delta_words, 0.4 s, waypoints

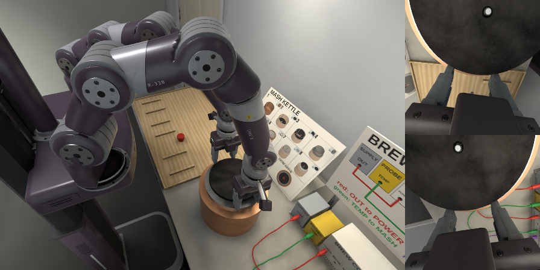R 138 610 338, 1 100 -1, 94 0 33, 60. L 78 611 512, -1 100 1, -94 -1 -33, 60. Base. Camera 819, 0 70 72, 100 0 0

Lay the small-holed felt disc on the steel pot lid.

R left 2 down 11 away 3 tipaway 0 close 1 L right 1 down 10 near 4 tipnear 1 close 1 B500500500
